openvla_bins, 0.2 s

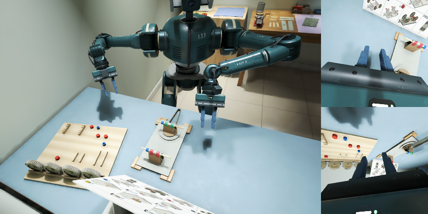R -245 -71 899, 30 95 14, 92 -32 23, 39. L 188 71 715, -8 100 0, -98 -8 20, 28. Base. Camera 712, -9 -72 -69

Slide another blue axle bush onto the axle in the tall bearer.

128 128 128 128 128 128 91 128 128 128 128 128 128 66 128 128 119
